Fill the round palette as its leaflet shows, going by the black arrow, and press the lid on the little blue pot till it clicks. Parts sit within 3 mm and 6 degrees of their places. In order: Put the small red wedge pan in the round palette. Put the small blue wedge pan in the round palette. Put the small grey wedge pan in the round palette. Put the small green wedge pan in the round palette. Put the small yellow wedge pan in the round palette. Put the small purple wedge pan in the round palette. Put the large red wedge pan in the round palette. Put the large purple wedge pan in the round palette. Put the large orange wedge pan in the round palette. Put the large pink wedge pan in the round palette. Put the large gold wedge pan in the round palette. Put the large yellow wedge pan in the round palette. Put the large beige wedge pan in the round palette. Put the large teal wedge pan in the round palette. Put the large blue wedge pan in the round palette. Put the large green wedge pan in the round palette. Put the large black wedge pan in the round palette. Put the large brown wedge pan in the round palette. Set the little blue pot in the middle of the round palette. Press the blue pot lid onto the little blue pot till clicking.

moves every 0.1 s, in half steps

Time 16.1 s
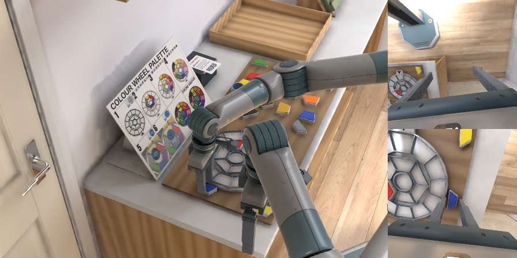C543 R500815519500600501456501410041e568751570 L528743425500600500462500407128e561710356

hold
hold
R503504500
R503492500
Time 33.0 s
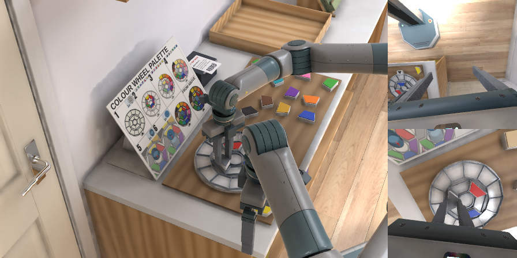C543 R514810541500600500583500555029e577752598 L528743425500600500462500407128e561711356

hold
hold
hold
R502506501
R503514500
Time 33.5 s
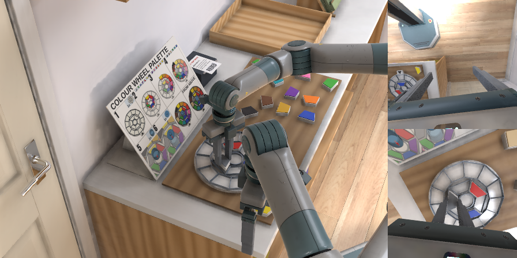C543 R514811541500600500583500555029e577753598 L528743425500600500462500407128e561711356

R503522500
R501524498
R503518500
R503510500
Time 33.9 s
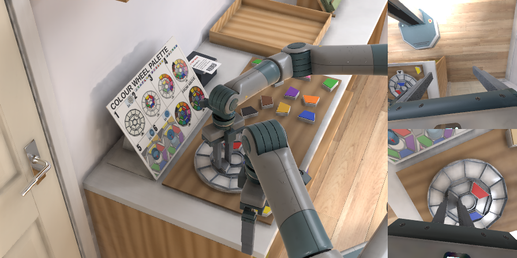C543 R514815541500600500583500555029e578755598 L528743425500600500462500407128e561711356

hold
hold
R503502500500500500515
R503502500500500500507
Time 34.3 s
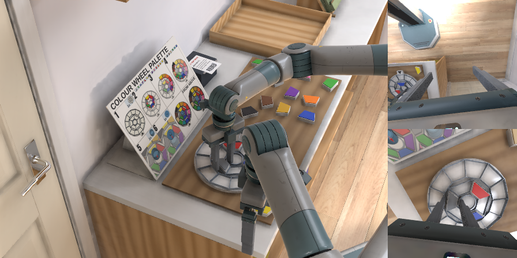C543 R514815541500600500583500555044e578755598 L528743425500600500462500407128e561711356

R502500501
hold
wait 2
R503490503
R503476500
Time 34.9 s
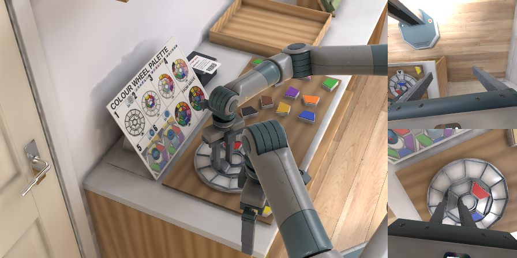C543 R514815541500600500583500555036e578755598 L528743425500600500462500407128e561711356

R506460505
R508446515
R515448541500496500500
R522460576500490500500
